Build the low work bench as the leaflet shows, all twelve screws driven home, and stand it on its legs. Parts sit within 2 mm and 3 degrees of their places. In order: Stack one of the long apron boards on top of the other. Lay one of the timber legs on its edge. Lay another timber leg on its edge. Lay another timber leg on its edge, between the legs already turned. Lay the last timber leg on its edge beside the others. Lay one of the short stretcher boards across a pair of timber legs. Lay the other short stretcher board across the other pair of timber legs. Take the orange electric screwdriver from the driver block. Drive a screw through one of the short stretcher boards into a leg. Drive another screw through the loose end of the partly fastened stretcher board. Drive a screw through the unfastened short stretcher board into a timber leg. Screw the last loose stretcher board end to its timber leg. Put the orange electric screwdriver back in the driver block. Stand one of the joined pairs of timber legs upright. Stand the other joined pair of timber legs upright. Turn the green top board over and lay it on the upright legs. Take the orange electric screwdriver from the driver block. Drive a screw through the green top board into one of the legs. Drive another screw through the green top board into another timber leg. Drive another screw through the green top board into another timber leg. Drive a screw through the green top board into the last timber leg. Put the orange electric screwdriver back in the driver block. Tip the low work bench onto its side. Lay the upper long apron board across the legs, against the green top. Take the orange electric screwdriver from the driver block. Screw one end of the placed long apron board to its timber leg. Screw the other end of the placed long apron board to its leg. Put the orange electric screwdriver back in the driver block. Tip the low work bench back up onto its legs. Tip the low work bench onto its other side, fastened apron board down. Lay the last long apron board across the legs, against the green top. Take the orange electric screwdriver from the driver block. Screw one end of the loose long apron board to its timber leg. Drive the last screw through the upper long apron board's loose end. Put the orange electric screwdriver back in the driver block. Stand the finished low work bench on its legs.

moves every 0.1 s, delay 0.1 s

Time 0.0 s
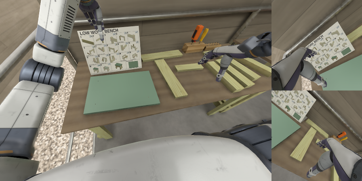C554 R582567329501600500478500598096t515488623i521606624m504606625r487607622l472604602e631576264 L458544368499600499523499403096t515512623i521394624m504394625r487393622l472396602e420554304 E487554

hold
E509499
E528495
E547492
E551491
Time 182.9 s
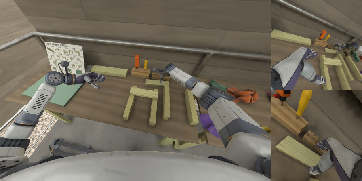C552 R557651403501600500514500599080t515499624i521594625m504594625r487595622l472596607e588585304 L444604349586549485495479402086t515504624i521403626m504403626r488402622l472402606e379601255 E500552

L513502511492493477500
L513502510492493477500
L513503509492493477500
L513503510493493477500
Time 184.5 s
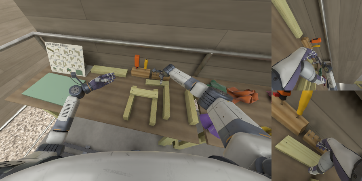C552 R557652403501600500514500599080t515499624i521594625m504594625r487595622l472596607e587586304 L457603360596473505493457410086t515504624i521403626m504403626r488402622l472402606e403621253 E500552

R501523501
R502522502
R501517501
R502520499m500503500
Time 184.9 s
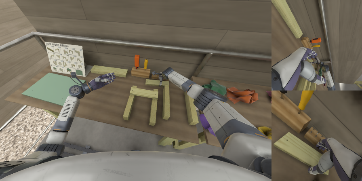C552 R558659404501600501514499599079t515499624i521594625m504592625r487595622l472596607e584589305 L457603360596473505493458410086t515504624i521403626m504403626r488402622l472402606e403621253 E500552

R502519500
Rm500503501
hold
Rm501505502
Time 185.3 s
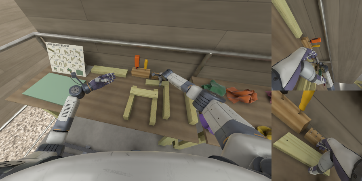C551 R558660406502600506514494599078t515499624i521594625m503591624r487595622l472596607e584590306 L457602360596473505493458410086t515504624i521403626m504403626r488402622l472402606e403622254 E500552

Rm501506502
hold
R503516499m502506501
R502512499m502507501
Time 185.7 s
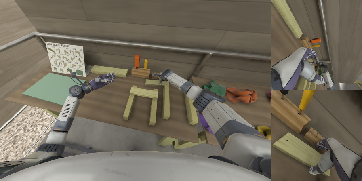C551 R558660406502600506514494599079t515499624i521594625m503592625r487595622l472596607e584590306 L457602360596473505493458410086t515504624i521403626m504403626r488402622l472402606e403622254 E500552

R502505499e500494504
R502495500e504490504
R502485501
R501476501
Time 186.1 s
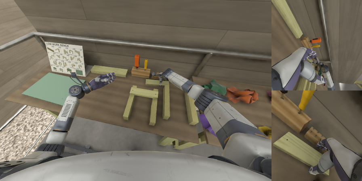C552 R558659404502600503514497599081t515499624i521594625m505597626r487595622l472596607e585588304 L457602360596473505493458410086t515504624i521403626m504403626r488402622l472402606e403621253 E500552

R501475499m499498499
R500481499m499496499
R500489500
hold
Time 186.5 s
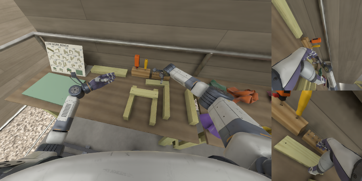C552 R558650404501600501514499599081t515499624i521594625m504596626r487595622l472596607e588584305 L457602360596473505493458410086t515504624i521403626m504403626r488402622l472402606e403621253 E500552

Rm500499500
hold
hold
hold
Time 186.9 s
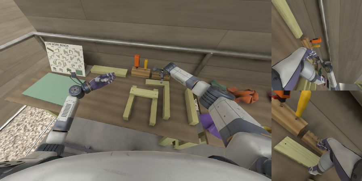C552 R558649404501600500514500599080t515499624i521594625m504595625r487595622l472596607e588584304 L457602360596473505493457410086t515504624i521403626m504403626r488402622l472402606e403621253 E500552

hold
R499501500 L500502503502500499500
R499502499 L501504506503500499500
R499504498 L501506509504500499500
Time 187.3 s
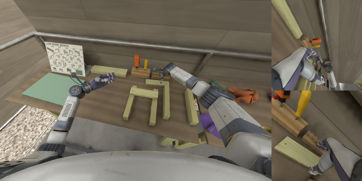C552 R558649404501600500514500599080t515499624i521594625m504594625r487595622l472596607e588584305 L457603360596472504492459409086t515504624i521403626m504403626r488402622l472402606e403622253 E500552

R500506498 L502507510505501499500
R501505499 L502508509505501499500
R501503499 L503506507504500499500
hold
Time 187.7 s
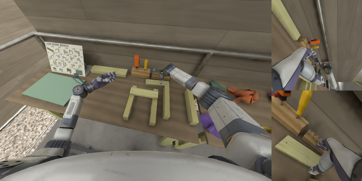C552 R558651403501600500514500599080t515499624i521594625m504594625r487595622l472596607e588585304 L457605364596471502491464407086t515504624i521403626m504403626r488402622l472402606e408623257 E500552

L501501501
R500500500
hold
hold
R500504500
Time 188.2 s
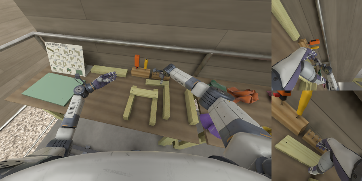C552 R558651403501600500514500599080t515499624i521594625m504594625r487595622l472596607e588585304 L458606365596471502491466406086t515504624i521403626m504403626r488402622l472402606e410623257 E500552

R500508500
R500514500
R499519500
R499523501
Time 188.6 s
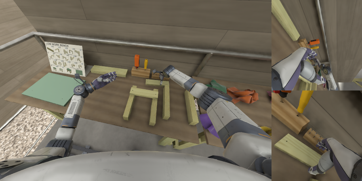C552 R558655403501600500514500599080t515499624i521594625m504594625r487595622l472596607e587586304 L458606365596471502491466406086t515504624i521403626m504403626r488402622l472402606e410623257 E500552

R500523501
R501518501
R501512501
R501506501
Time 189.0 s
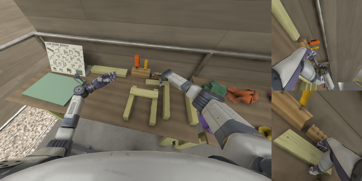C552 R558663403501600500514500599079t515499624i521594625m504593625r487595622l472596607e582589304 L458606365596471502491466406086t515504624i521403626m504403626r488402622l472402606e410623258 E500552

R500503501m500502500
hold
hold
R500500500
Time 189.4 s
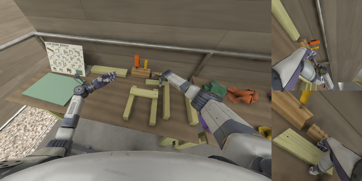C552 R558664404501600500514500599080t515499624i521594625m504594626r487595622l472596607e581590305 L458606365596471502491466406086t515504624i521403626m504403626r488402622l472402606e410623258 E500552

hold
Rt500506500i500495500m500496499r500496500l500496502
Rm500496500
Rt500506500i500495500m500495500r500495500l500496502
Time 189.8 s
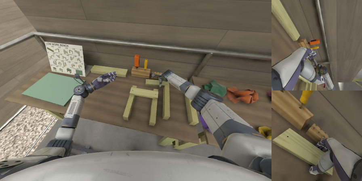C552 R558664404501600500514500599074t515502624i521591625m504592625r487593622l472594608e581590304 L458606365596471502491466406086t515504624i521403626m504403626r488402622l472402606e410623257 E500552

Rt500506500i500495500m500495500r500495500l500495501
Rt500505500i500495500m500495500r500495500
Rt500505500i500495500m500495500r500495500l500497500
Rt499500500i500495500m500495500r500495500l499500499
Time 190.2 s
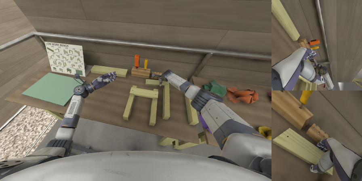C552 R558664404501600500514500599063t515508624i521586625m504586625r487586622l473585610e581590304 L458606365596471502491466406086t515504624i521403626m504403626r488402622l472402606e410623257 E500552

Rt500502500i500499500m499500500r500494500l499498499
Rt501522498i500491499m500496499r500496500
Rt503543490i499481497m500491498r500496499
Rt505555481i499473495m501486497r500494499
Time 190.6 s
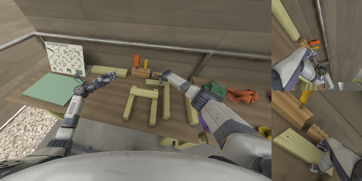C552 R558664404501600500514500599059t516510624i521584625m504584625r487584622l473582610e581590304 L458606365596471502491466406086t515504624i521403626m504403626r488402622l472402606e410623257 E500552

Rt504552482i499472495m501485497r501493499
Rt504553481i500469494m501482497r501492499l500497500
hold
Rt504553480
hold
R500498500
R500494499
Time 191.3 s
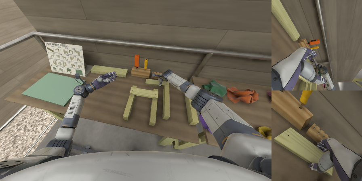C552 R558664404501600500514500599057t517512624i521584625m504584625r487584621l473580610e581590304 L458606365596471502491466406086t515504624i521403626m504403626r488402622l472402606e410623257 E500552

R500486499
R499477499e514490500
R499467500e517485501
R500458501
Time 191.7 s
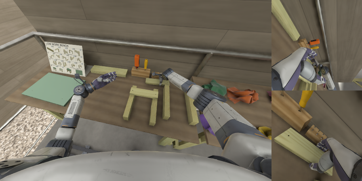C552 R558659403501600500514500599057t517512625i521584625m504584625r488584621l473579610e585588304 L458606365596471502491466406086t515504624i521403626m504403626r488402622l472402606e410623257 E500552

R498453500500500502500
R492453496499500506500t502553480m500482496
R484459488498501511500
R478467481498502515500
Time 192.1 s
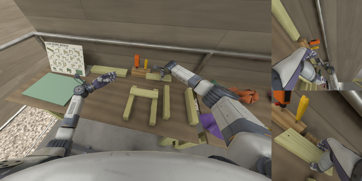C552 R556642403498600500514500599057t517512625i521584625m504584625r488584621l473579610e592582304 L458606365596471502491466406086t515504624i521403626m504403626r488402622l472402606e410623257 E500552

R472474476497503519500
R467477472497503523500e518504486
R463479471497503525500e516506485
R462481471497503526500e514509484
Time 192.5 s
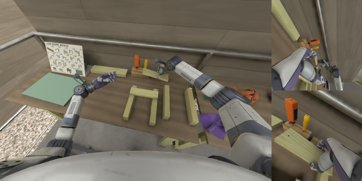C552 R545630394473596497516507598057t516512624i521584625m504584625r487584621l473579610e599582299 L458606365596471502491466406086t515504624i521403626m504403626r488402622l472402606e410623257 E500552

R461482472496503526500
R460481472496503526500
R461480472497503526500 L502499500
R462481471497503526500 L506497499
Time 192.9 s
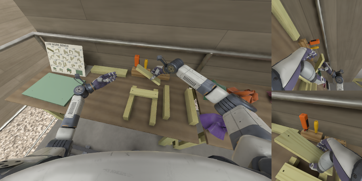C552 R530623383445583495517516597057t516512624i521584625m504584625r487584621l473579610e604586294 L458606365596471502491466406086t515504624i521403626m504403626r488402622l472402606e410624257 E500552

R462483470497503525500 L514495499
R462484470497503525500 L523494501
R464486473497503524500 L529492502
R468487477497503521500e495519487 L532489502
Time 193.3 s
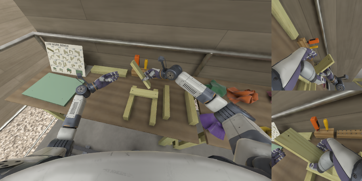C552 R512613370417556496513526596057t516512624i521584625m504584625r487584621l473579610e604594287 L463605365596471502491466406086t515504624i521403626m504403626r488402622l472402606e411624258 E500552

R474489481498502517500t501553480l501500500e495515490 L528489501
R483492486498501512500 L520492501
R490496492499501507500 L511496500
hold
